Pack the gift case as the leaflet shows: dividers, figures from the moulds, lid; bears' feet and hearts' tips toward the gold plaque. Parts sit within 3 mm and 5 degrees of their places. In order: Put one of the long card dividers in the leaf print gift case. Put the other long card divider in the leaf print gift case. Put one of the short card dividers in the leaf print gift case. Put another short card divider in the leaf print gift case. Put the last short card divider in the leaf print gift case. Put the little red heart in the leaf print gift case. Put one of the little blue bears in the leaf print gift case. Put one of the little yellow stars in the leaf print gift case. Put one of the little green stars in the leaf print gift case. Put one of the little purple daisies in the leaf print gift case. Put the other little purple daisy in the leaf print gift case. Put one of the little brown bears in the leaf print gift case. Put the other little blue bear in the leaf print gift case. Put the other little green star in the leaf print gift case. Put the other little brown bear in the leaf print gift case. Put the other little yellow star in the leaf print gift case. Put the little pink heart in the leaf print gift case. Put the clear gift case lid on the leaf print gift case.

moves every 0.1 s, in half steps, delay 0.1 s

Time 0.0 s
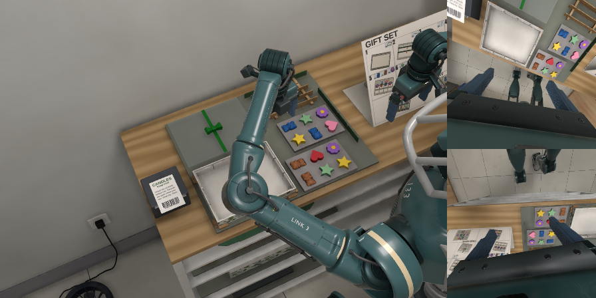C555 R603746449500600500417500445110e667720477 L514744439500600500583500556110e495713370

hold
B501501503
B503504512
B506508525
B509512538
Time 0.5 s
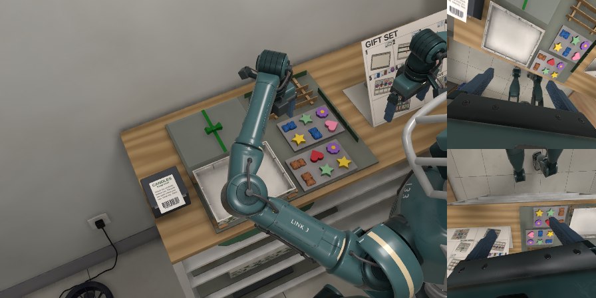C555 R600746449500600500418500443110e665720478 L512744437500600500582500558110e494713369

B512516550
B515520559
B517522567
B518524573
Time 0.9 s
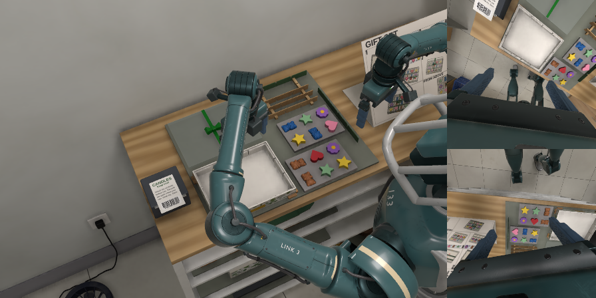C555 R578746446500600500427500431110e641720484 L492744421500600500572500569110e486713353

B518526578
B518527580
B518526580
B518525577
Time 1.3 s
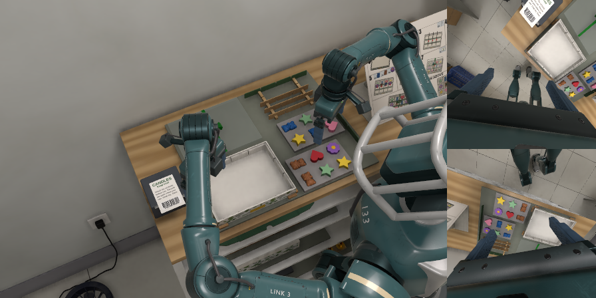C555 R546746436500600500445500417110e600720487 L469744391500600500555500584110e478713324

B517524572
B516522565
B514519559
B512515548
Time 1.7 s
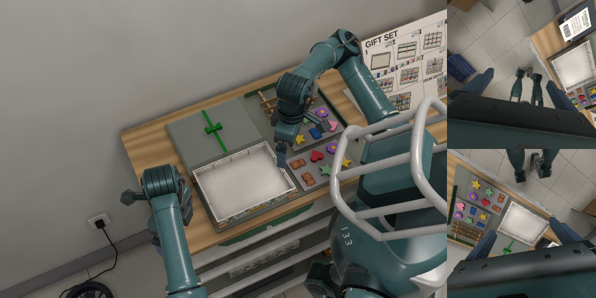C555 R521746420500600500463500407110e561720481 L454744361500600500536500593110e477713296

B509512537
B506508524
B503504512
hold
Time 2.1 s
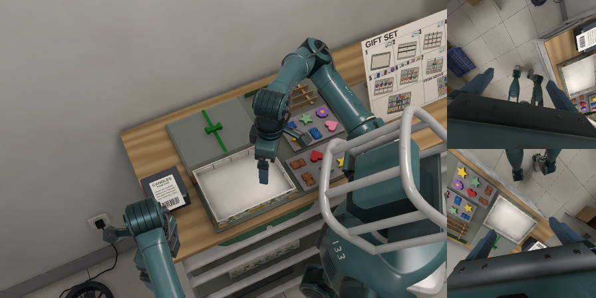C555 R510746411500600500472500404110e541720474 L449744345500600500527500596110e478713281

hold
hold
hold
R506508511500504500460e518496508
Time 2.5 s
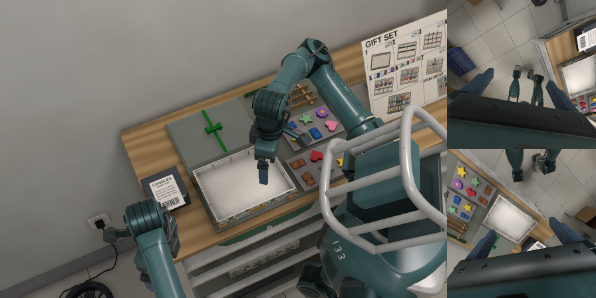C555 R510746411500600500472500404110e541720474 L449744346500600500527500596110e478713281

R516516525500508500460e544494522
R533528548500514500460e575496534
R547540566500520500460e594518544
R554548575500526500460e603542547
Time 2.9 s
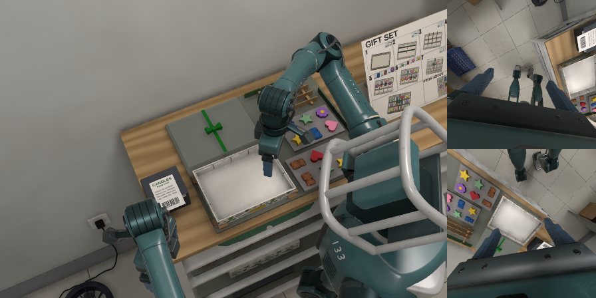C555 R514751418500600500465500406086e549719478 L449744345500600500527500596110e478713281

R553552578500526500460e605554539
R554552582500526500460
R556548583499526498460
R556546583501526497460
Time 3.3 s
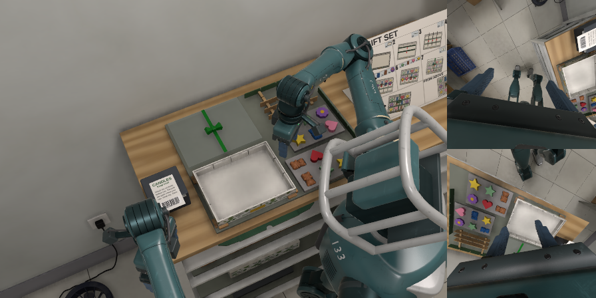C555 R526762435499600499448499415050e572730486 L449744346500600500527500596110e478713281

R555548584502526499466
R557548581502526499500
R561548576502526499500
R568550572502526499500
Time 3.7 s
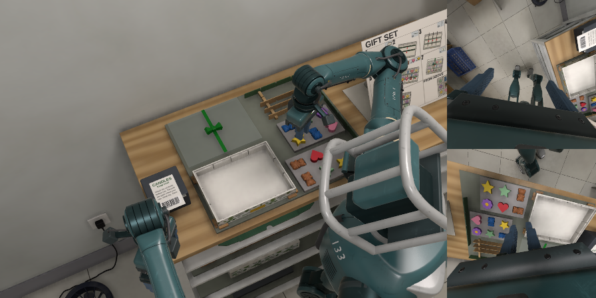C555 R538772452500600499433500426014e598741485 L449744346500600500527500596110e478713281

R573550568500524500500
R571556564500524500500e616508433
R570560562502526499500e604482428
R570556562502524499500e586480428
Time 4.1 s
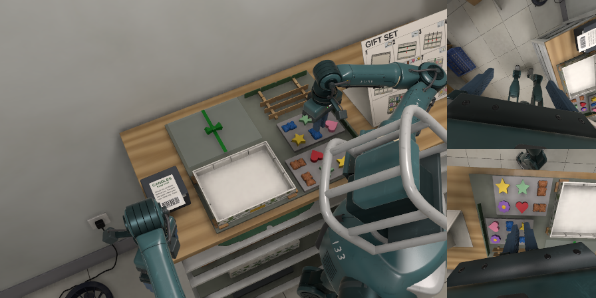C555 R553783466500600499421500439012e623747474 L449744346500600500527500596110e478713281

R573550563502524499500
R574550562501524502500
R578552560501522502500
R577554554502516499500e540506444
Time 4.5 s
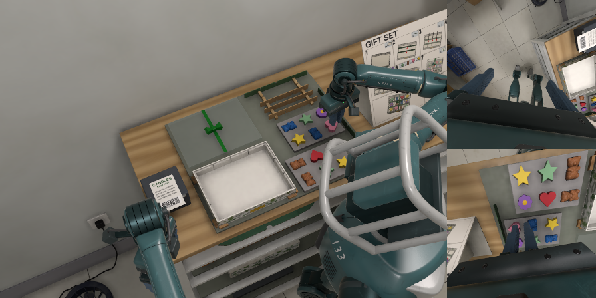C555 R568794479500600499411499454012e639745459 L449744346500600500527500596110e478713281

R573554547502512499500e531510452
R557544533e523508463
R537532519e514502476
R517514507e504504491
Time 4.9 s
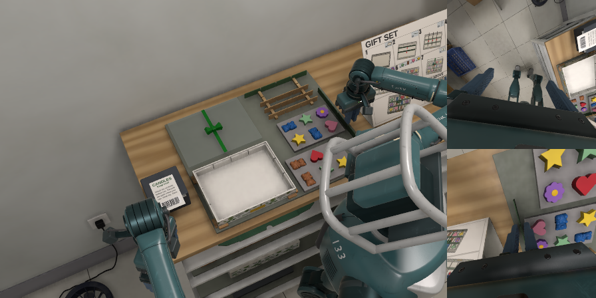C555 R582805487500600500408500460012e646746449 L449744346500600500527500596110e478712280

Re501502497
R500500500
hold
hold
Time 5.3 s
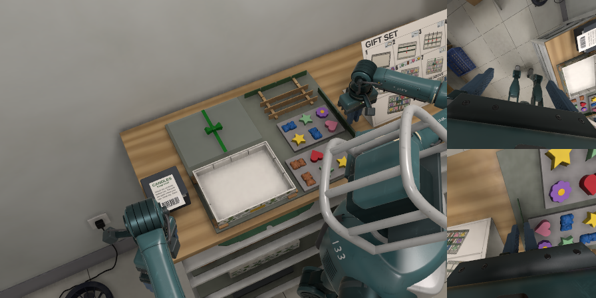C555 R583806488500600500408500460012e647746447 L449744346500600500527500596110e478712281

hold
R490504515
R480512531
R472524554
R469532569
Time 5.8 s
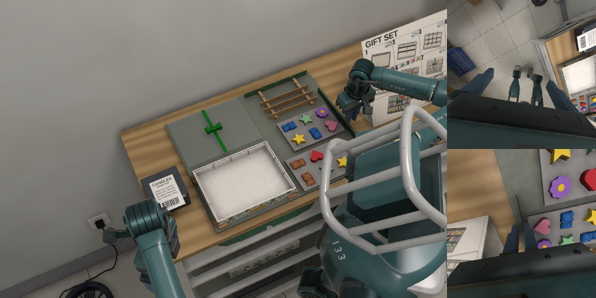C555 R581807491500600500408500460012e645746450 L449744345500600500527500596110e478713281

R470536562e457508555
R476536547e464510542
R486524525e478506523
R495512512500500500488e491500509
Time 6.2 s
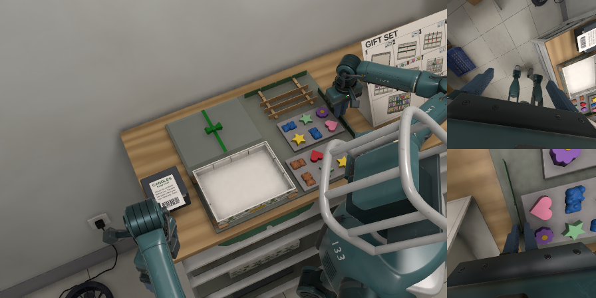C555 R575814503500600500408500460012e637748461 L449744346500600500527500596110e479713281

R499504503e500504500
R500498500e500502500
R500496500
R500496500
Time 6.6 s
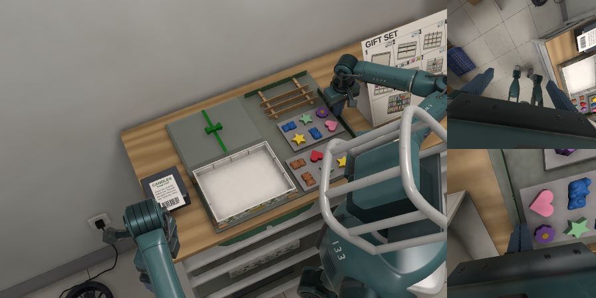C555 R575815505500600499408500460001e636748462 L449744346500600500527500596110e478713281

R500486500
R499470498
R496446497
R490430494500504500500e500498500
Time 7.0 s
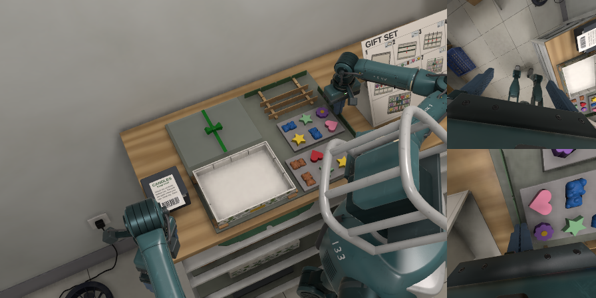C555 R575812505500600500408500460001e636747462 L449744346500600500527500596110e478713281

R471442479500516500500
R449464464500530500500
R431488448500542500500
R420500445500548500500e466500534
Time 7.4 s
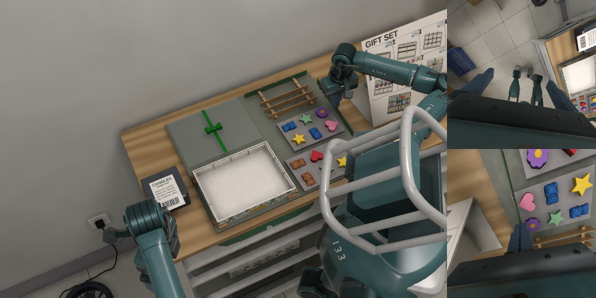C555 R569801500500600500404500471001e634746464 L449744346500600500527500596110e478713281

R413504440498552501500e450504543
R410502442498552501500
R407502441499552503500
R403502439499552503500
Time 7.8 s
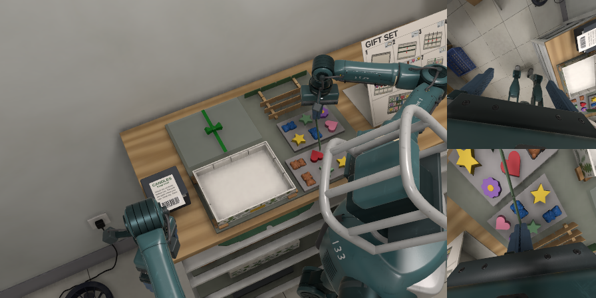C555 R551801489500600500400500506001e625746472 L449744346500600500527500596110e478712281

R403504439498554501500
R407504441498554501500
R408504438498552501500
R406502435498552501500
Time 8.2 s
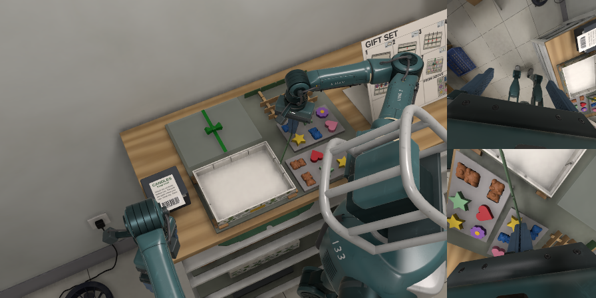C555 R531802476499600500410500543001e607744482 L449744346500600500527500596110e478713281

R407504437498554501500
R412504438499554503500
R414504437499552503500
R411502437498550501500e391490495
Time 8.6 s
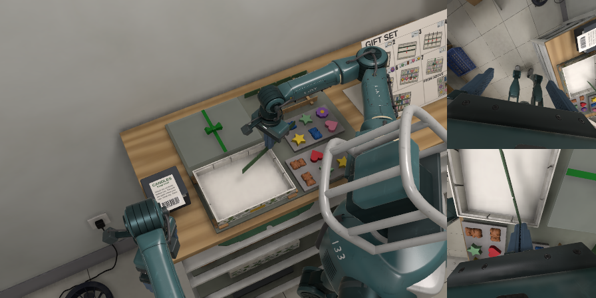C555 R512802463499600499432500573001e584742488 L449744346500600500527500596110e478712281

R410508439498542501500e392490490
R416514445499532503500e403494484
R439516458499518503500
R464512476
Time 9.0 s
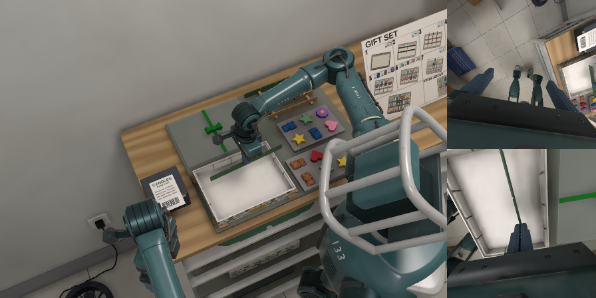C555 R494804450498600499457500590001e561741486 L449744346500600500527500596110e478713281

R484508491
R495502498500500500500
hold
hold
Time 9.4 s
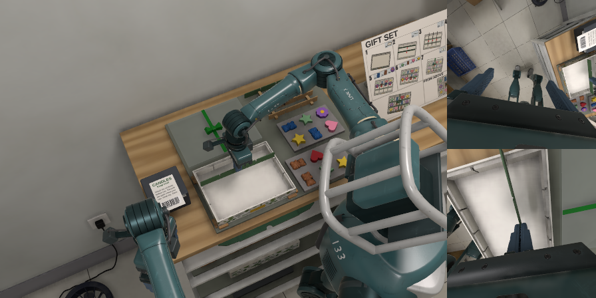C555 R489806447497600499460500592001e555741484 L449744346500600500527500596110e478712281

hold
hold
hold
R503500501
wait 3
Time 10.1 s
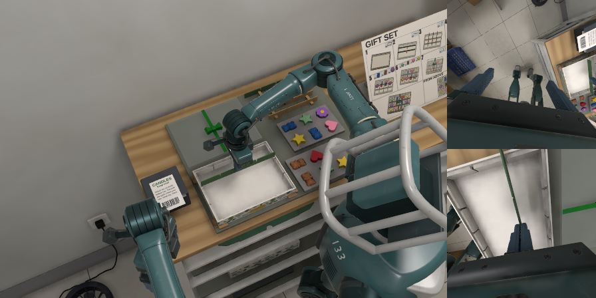C555 R489806447497600499460500592001e555741484 L449744346500600500527500596110e478712281

R500506500
R499510498
R500510500
R501506502
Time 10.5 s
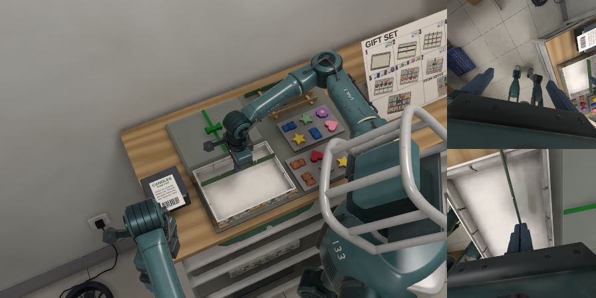C555 R489807447498600499460500592001e555741484 L449744346500600500527500596110e478712281

R501506502501500497500
R500508500502500495500
R499512498
R499518498
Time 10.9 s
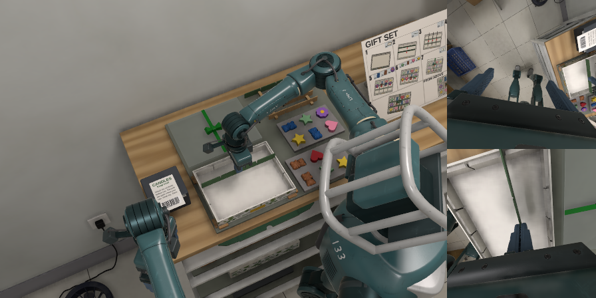C555 R489809447500600500460500592001e554742484 L449744346500600500527500596110e478712281

R499522498
R500524500
R502520499
R502514499
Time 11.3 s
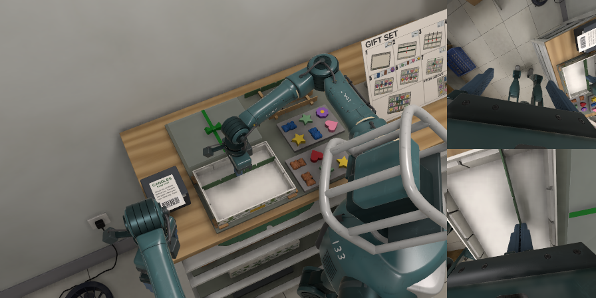C555 R489813447500600500460500592001e553743483 L449744346500600500527500596110e478712281

R501508497
hold
hold
R500500500
R500500500500500500515
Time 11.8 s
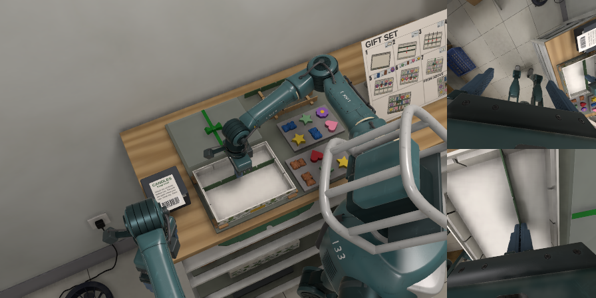C555 R489815447500600500460500592001e553744483 L449744346500600500527500596110e478712281

R500500500500500500511
hold
hold
R500498500
R500492500
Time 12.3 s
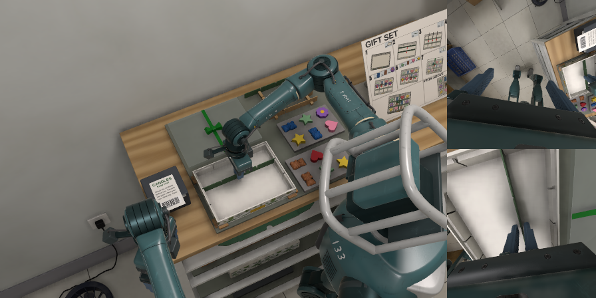C555 R489815447500600500460500592012e553744483 L449744346500600500527500596110e478712281

R500480500
R501466502
R500456504
R503454519
